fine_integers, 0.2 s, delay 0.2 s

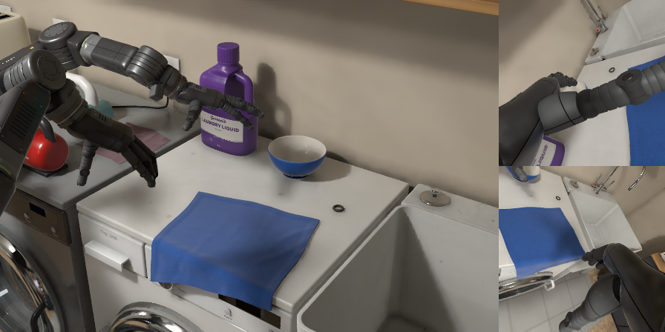R 459 -168 1083, 0 0 -100, 100 0 0, 96, tips 15 -12 123, 21 106 124, 4 106 125, -13 107 122, -28 104 102. L 673 127 1004, 25 -3 -97, -96 9 -25, 96, tips 122 0 32, 23 -124 115, 5 -154 102, -18 -145 97, -38 -124 84. Camera 531 -1107 1615, 15 86 -49, 99 -17 1
45904,-16774,108295,-22221,-22180,39,9600,1492,-1201,12307,2112,10563,12425,393,10632,12533,-1256,10666,12163,-2816,10435,10224,67341,12692,100444,-19877,21901,-2864,9600,12167,-20,3195,2342,-12400,11470,453,-15360,10163,-1805,-14486,9688,-3809,-12393,8448

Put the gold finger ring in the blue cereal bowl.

45915,-16786,108309,-22219,-22186,20,9600,1492,-1200,12307,2112,10562,12425,393,10631,12533,-1256,10666,12164,-2816,10434,10224,75254,8572,95600,-19100,21644,-3856,9600,12166,-12,3168,2349,-12402,11468,454,-15302,10222,-1816,-14543,9695,-3931,-12574,8228
